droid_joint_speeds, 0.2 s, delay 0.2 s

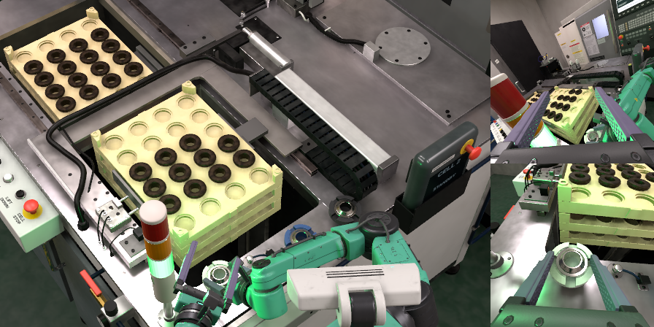R joints 63 35 -78 120 -164 88 80, 486 -30 51, 80 0 -60, 0 -100 0, 63. L joints 25 46 14 141 -94 65 -14, 371 61 372, 63 -77 -12, -76 -58 -31, 80. Torso joints 781. Camera -296 513 1686, 49 -38 -79, -62 -79 0

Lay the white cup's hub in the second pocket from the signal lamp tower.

[0.04, 0.00, 0.05, 0.04, 0.06, 0.06, -0.03, 0.46, 0.00, 0.00, 0.00, 0.00, 0.00, 0.00, 0.00, 0.00, 0.000]
